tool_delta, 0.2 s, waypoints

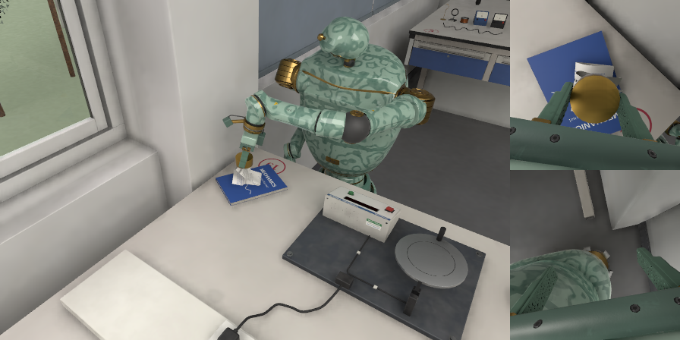R 127 1124 1364, -19 95 -26, -81 0 59, 110. L -37 723 1057, -24 97 4, 15 0 99, 59. Camera 1625, 0 59 81, 100 0 0

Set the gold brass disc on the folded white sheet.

R500500499500500500500 L503500523500500500481
